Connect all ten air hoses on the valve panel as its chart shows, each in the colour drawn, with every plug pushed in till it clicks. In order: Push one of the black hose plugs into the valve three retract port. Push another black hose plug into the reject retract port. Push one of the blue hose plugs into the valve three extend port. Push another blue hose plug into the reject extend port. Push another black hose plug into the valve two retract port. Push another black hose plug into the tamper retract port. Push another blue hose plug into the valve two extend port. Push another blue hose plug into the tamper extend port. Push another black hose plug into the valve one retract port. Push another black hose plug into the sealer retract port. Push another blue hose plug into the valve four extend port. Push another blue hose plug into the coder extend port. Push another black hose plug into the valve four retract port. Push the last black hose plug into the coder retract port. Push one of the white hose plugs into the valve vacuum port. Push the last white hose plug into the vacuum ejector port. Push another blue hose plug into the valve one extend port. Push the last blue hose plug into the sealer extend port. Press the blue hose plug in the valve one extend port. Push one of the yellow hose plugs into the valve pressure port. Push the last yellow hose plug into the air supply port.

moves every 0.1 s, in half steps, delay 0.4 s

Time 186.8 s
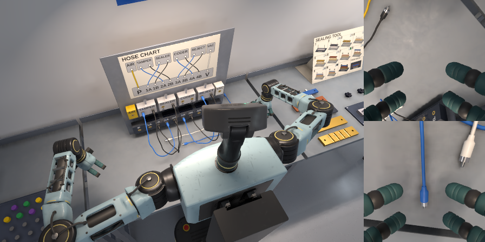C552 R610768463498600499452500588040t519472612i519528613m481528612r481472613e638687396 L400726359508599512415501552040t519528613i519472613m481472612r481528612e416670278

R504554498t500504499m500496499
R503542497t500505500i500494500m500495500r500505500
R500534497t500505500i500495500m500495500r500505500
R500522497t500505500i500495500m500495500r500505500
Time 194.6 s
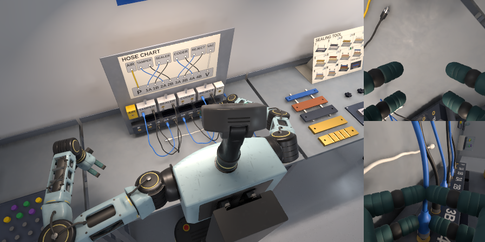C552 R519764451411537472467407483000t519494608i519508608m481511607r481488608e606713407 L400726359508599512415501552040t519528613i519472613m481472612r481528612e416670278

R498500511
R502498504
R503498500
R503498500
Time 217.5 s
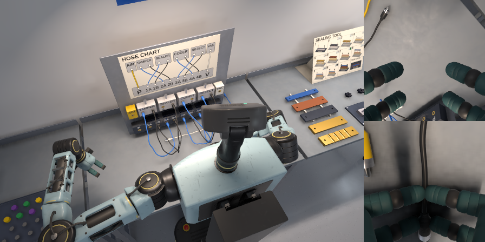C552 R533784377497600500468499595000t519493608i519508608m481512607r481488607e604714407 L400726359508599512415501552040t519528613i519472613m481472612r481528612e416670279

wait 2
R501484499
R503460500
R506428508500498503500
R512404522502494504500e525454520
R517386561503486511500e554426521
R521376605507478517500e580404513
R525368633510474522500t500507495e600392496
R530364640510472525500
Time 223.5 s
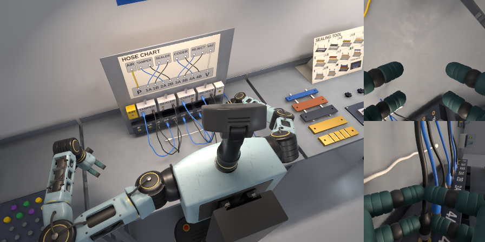C552 R531764453412538472464407489000t519494608i519506607m481512608r481489607e610713406 L400726359508599512415501552040t519528613i519472613m481472612r481528612e416671278

R494500519
R496498513
R499498507
R501498501
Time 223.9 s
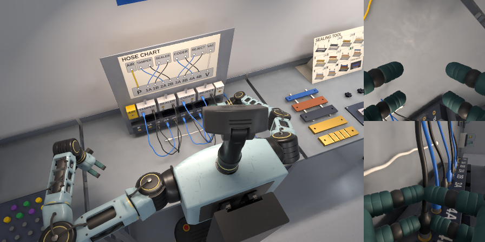C552 R530764456412538472464407488000t519494608i519506607m481512608r481489607e606713407 L400726358508599513415500552040t519528613i519472613m481472612r481528612e416671279

R500498500
hold
hold
hold
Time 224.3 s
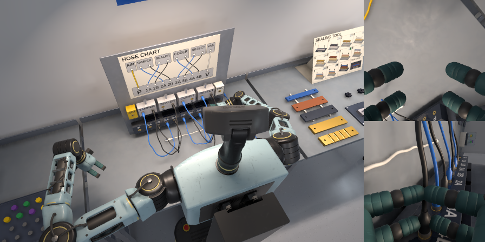C552 R530764456412538473464407488000t519494608i519506607m481512608r481488607e605713407 L400726358508599513415500552040t519528613i519472613m481472612r481528612e416671279

hold
Rt500506495i500491493m500490492r500510493
Rt500498499i500500498m500497497r500503498
Rt500489501i500510501m500505500r500495501
Rt500487502i500514502m500508501r500492502
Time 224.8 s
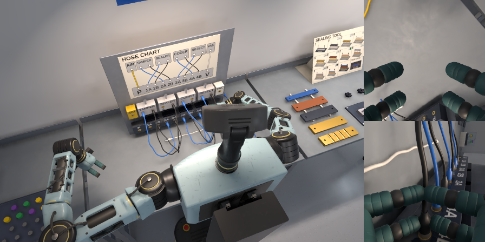C552 R530764456412538472464407489000t519494608i519506607m481512608r481488607e606713407 L400726359508599512415501552040t519528613i519472613m481472612r481528612e416671279

Rt500488502i500514502m500508501r500491502
Rt500494501i500507501m500505501r500494501
Rt500498500r500498500
hold
hold
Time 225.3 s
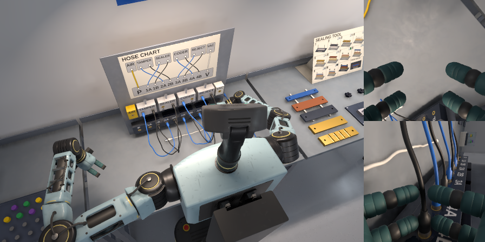C552 R530764457412538473464407489007t519488608i519511608m481514608r481486608e606713407 L400726359508599512415501552040t519528613i519472613m481472612r481528612e416671279

hold
hold
R520492502t500492503i500508503m500508503r500492503
R543484501
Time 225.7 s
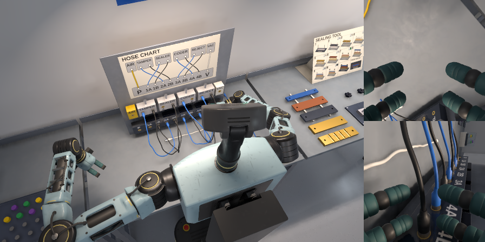C552 R530764457412538472464407488025t519479609i519520609m481520609r481479609e606713407 L400726359508599512415501552040t519528613i519472613m481472612r481528612e416671278

R576478496r500493503
R601470486t500498501e571476481
R623458471500498500500m500501501e595464467
R628440457500494497500e605450458
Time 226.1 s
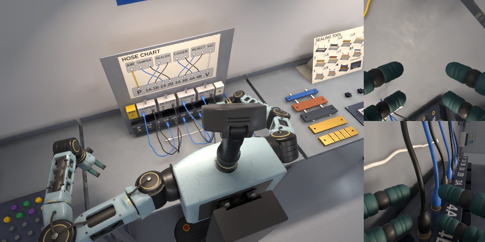C552 R530764457412538472464407489027t519478610i519522610m481522610r481478609e606713407 L400726359508599512415501552040t519528613i519472613m481472612r481528612e416671278

R606408445501488493500e604434456
R572374441504482487500e590422463
R537350441506476484500e568420472
R510340441508472483500e546426485
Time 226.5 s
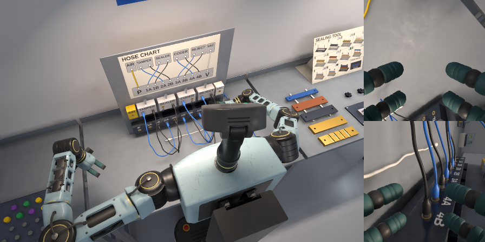C552 R541761456412538473464408488040t519472612i519528612m481528612r481472612e617709404 L400726359508599512415501552040t519528613i519472613m481472612r481528612e416671278

R482344430510464477500
R458360419514456472500
R427392402519448466500
R402426390525442463500
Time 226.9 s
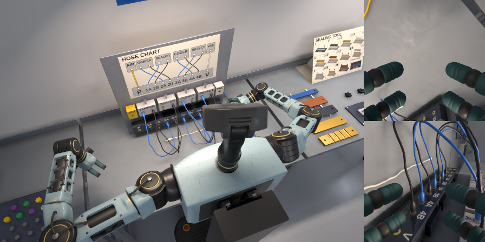C552 R557746448415543469460410485040t519472613i519528612m481528613r481472612e633698397 L400726359508599512415501552040t519528613i519472613m481472612r481528612e416671278

R384458384531438463500
R373478381535436464500e401500580
R371490381538436467500e378494584
R370494378541436470500e356484583
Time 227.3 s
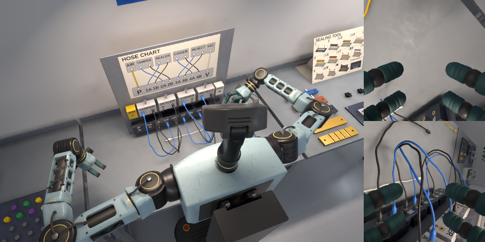C552 R553721435432558455452418468040t519472613i519528612m481528613r481472612e636689398 L400726359508599512415501552040t519528613i519472613m481472612r481528612e416671278

R372494376544436475500e337478574
R372496376546436479500e320472559
R373496375549438485500e308462540
R375504376549438488500e301456517
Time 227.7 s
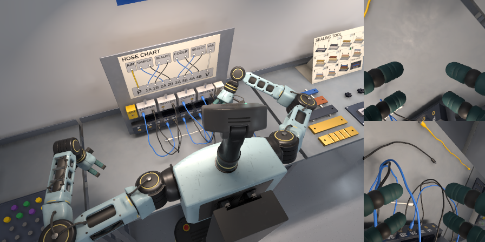C552 R535716417462577449453437439040t519472613i519528612m481528613r481472612e622689409 L400726359508599512415501552040t519528613i519472613m481472612r481528612e416671278

R382526380549440493500e309464494
R394556391545442498500e326478475
R418596412537452501500e371506470
R444630439527464503500e411528471
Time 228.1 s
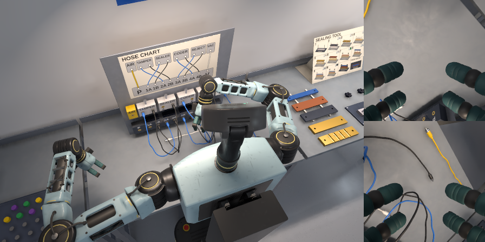C552 R515716398490592462473460412040t519472613i519528612m481528613r481472612e594685420 L400726359508599512415501552040t519528613i519472613m481472612r481528612e416671278

R470654462520476505500
R483666477514482505500
R491666483512484505500
R492660485510486504500
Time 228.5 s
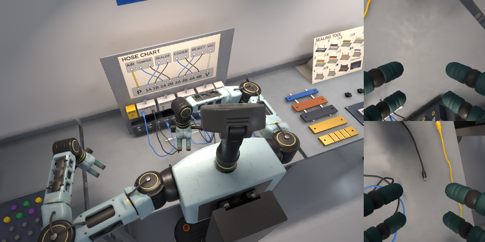C552 R497724381503599485502485401040t519472613i519528612m481528613r481472612e565681418 L399726359508599512415501552040t519528613i519472613m481472612r481528612e416670278

R495634488507488504500
R498602490507492504500
R500560494
R503530497
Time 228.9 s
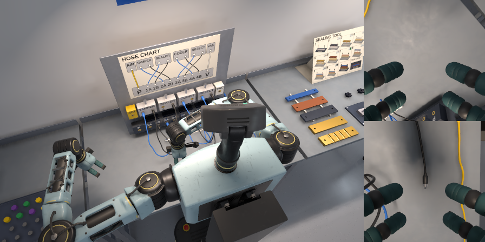C552 R492749376504600495514495401040t519472613i519528612m481528613r481472612e558689414 L400726359508599512415501552040t519528613i519472613m481472612r481528612e416671278

hold
hold
hold
hold
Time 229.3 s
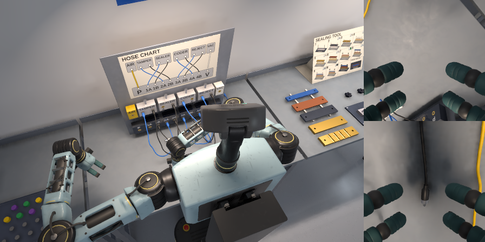C552 R491767374503600500520499402040t519472613i519528612m481528613r481472612e555697411 L400726359508599512415501552040t519528613i519472613m481472612r481528612e416671278

R501514496500504500500t500507497i500497498m500493497r500507497
R501530493500506500500
R502552489500510500500t500502497i500497497m500497497r500502497
R504562487500510500500t500502498i500497498m500500498r500501498
R504562490501508501500t500501499i500497499m500498499r500502499
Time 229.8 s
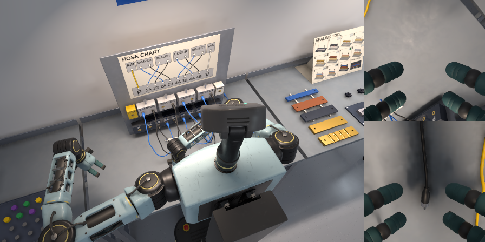C552 R491768374502600500520500402040t519472613i519528612m481528613r481472612e556697411 L400726359508599512415501552040t519528613i519472613m481472612r481528612e416671278

R504554493501506501500t500501500i500499500m500499500r500501500
R503542497t500502499i500496498m500494498r500505498
R501534499t499500500i500499500m500499500r500501500
R501522499t500503499i500495498m500495498r500505498
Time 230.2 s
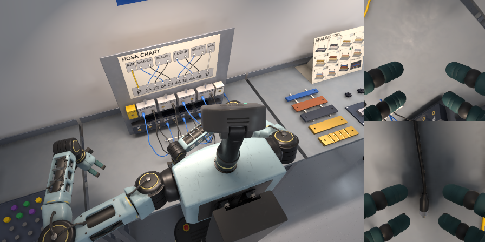C552 R491775373502600500516499401031t519477609i519525610m481523610r481476609e555701409 L400726359508599512415501552040t519528613i519472613m481472612r481528612e416671278

Rt500500501i500499501m500501501r500499501
hold
Rm500504502
Rr500497502
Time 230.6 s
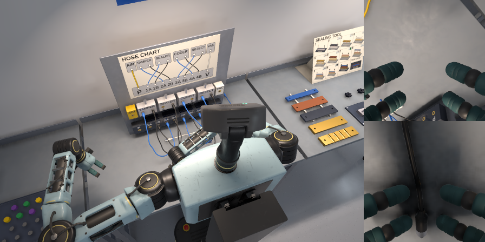C552 R491783372502600500513500401027t519479608i519522609m481520608r481480608e554705407 L400726359508599512415501552040t519528613i519472613m481472612r481528612e416671278

Ri500502501m500504502
Rt500504501i500496501m500497502r500503502
hold
Rt500504500m500496501r500504501
Rt500505500i500495500m500496501r500504501
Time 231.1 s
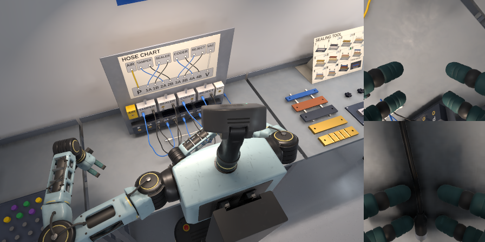C552 R491783372502600500513500401024t519480608i519520608m481519608r481481608e554705406 L400726359508599512415501552040t519528613i519472613m481472612r481528612e416671278

Ri500495500m500496501r500504501
R504506501t500504501m500496501r500504501
Rt500504501i500496501m500501501r500499501
Rt500504501i500496501
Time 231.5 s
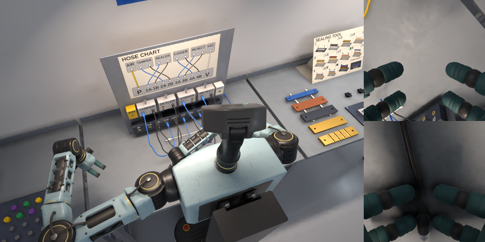C552 R491783372501600500513500401016t519484609i519516609m481516608r481484608e554705407 L400726359508599512415501552040t519528613i519472613m481472612r481528612e416671278

Rt500505500i500496500
Rt500505500i500496500
Ri500495500
Rt500501499i500497499m500498500r500502500
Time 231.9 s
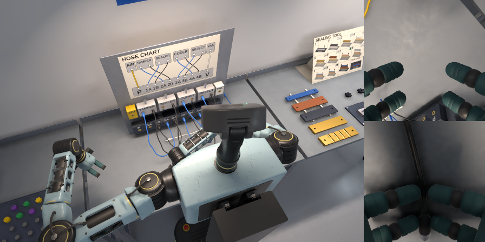C552 R491783372501600500513500401005t519490609i519511609m481514608r481487608e554705407 L400726359508599512415501552040t519528613i519472613m481472612r481528612e416671278

Rt500505496i500492494m500492496r500508496
Rt500508493i500487490m500488492r500513492
Ri500487490m500488492r500512492
hold
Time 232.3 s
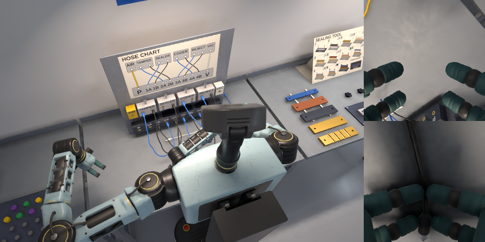C552 R491783372502600500513500401001t519492609i519509609m481514608r481486608e554705407 L400726359508599512415501552040t519528613i519472613m481472612r481528612e416671278

hold
hold
hold
hold
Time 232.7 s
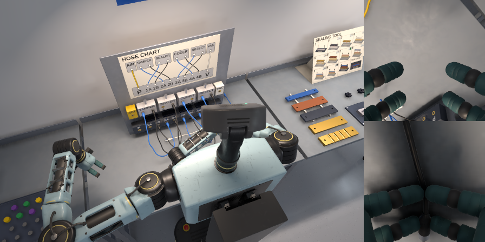C552 R491784372502600500513500401000t519492608i519509608m481512607r481489607e554705406 L400726359508599512415501552040t519528613i519472613m481472612r481528612e416671278

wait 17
R504484498e496486504
R504462498
R503428497500506500500
R504400496500518500500
R505374491499538501500
R506354487499560501500
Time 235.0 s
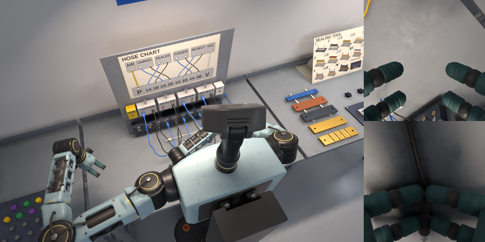C552 R491784372502600500513500401000t519492608i519508608m481512607r481489607e554705407 L400726359508599512415501552040t519528613i519472613m481472612r481528612e416671278

R508342483499574501500
R512338484500582500500
R526340492500584500500e507444517
R548348500500584500500
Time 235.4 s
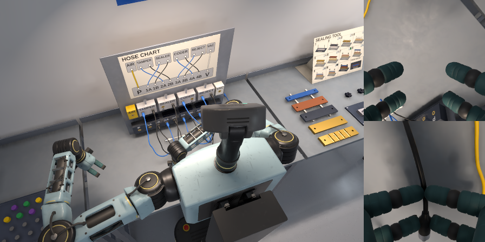C552 R491770372501600500505500400000t519492608i519508608m481512607r481489607e555699410 L400726359508599512415501552040t519528613i519472613m481472612r481528612e416671278

R580370518500576500500
R609396534501566499500e591442539
R633426550500552497500e628446540
R645446560500544497500
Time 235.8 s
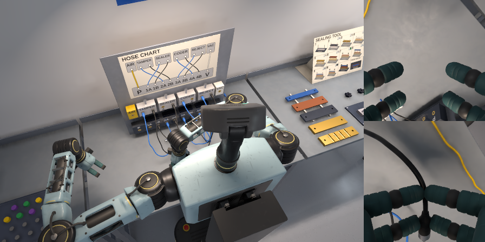C552 R492745370500600499464499407000t519493608i519508608m481512607r481489607e556692413 L400726359508599512415501552040t519528613i519472613m481472612r481528612e416671278

R649460564500538497500
R645470572500536497500
R618482593500538497500
R582498615500538497500
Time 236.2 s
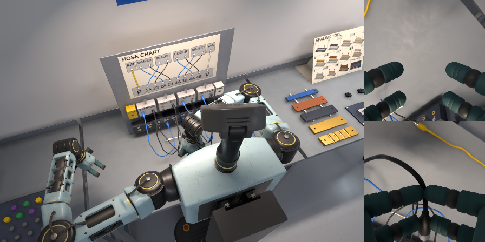C552 R507727374499600500432499427000t519493608i519507608m481512607r481489607e569683419 L400726359508599512415501552040t519528613i519472613m481472612r481528612e416670278

R527514632503534497500
R480526641503528497500
R450530646504522498500
R438528649503516500500
